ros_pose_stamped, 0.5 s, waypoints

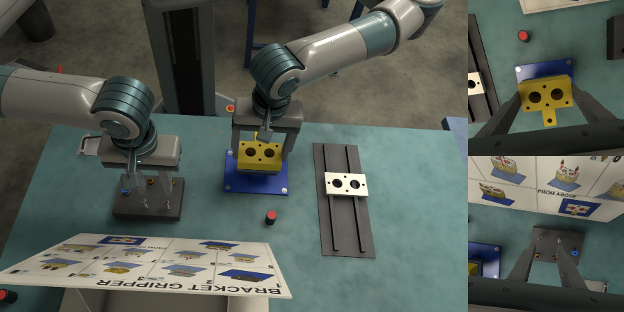R 615 -196 118, 0 0 -100, -34 -94 0, 42. L 585 46 94, 0 0 -100, -34 -94 1, 99. Base. Camera 944 -152 756, -48 18 -86, 30 95 3
right_pose: {position: {x: 0.6154, y: -0.1962, z: 0.1183}, orientation: {x: -0.985, y: 0.175, z: 0.000, w: 0.002}}
right_gripper: {position: 0.0423}
left_pose: {position: {x: 0.5853, y: 0.0459, z: 0.0943}, orientation: {x: 0.985, y: -0.172, z: -0.001, w: 0.002}}
left_gripper: {position: 0.0995}
base: {forward: 0.0000, left: 0.0000, turn_left: 0.000}

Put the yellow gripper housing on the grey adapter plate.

right_pose: {position: {x: 0.6159, y: -0.1960, z: 0.1176}, orientation: {x: -0.985, y: 0.175, z: 0.000, w: 0.001}}
left_pose: {position: {x: 0.5853, y: 0.0459, z: 0.0903}, orientation: {x: 0.986, y: -0.165, z: 0.000, w: 0.000}}
left_gripper: {position: 0.0894}
base: {forward: -0.0001, left: 0.0000, turn_left: 0.000}
